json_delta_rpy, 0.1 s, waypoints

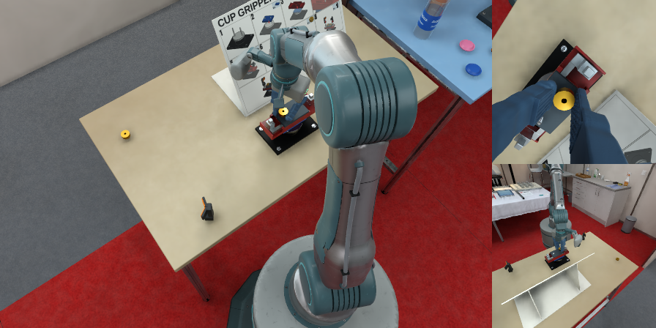R 494 -84 115, 2 1 -100, 77 64 2, 24. Base. Camera -38 217 991, 42 -16 -89, -36 -93 0

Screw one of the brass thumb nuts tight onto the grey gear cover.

{"arm": {"position": {"x": 0.5, "y": -0.3, "z": -3.5}, "grip": 0.00}, "base": {"forward": 0.6, "left": 0.5, "turn_left": 0.0}}
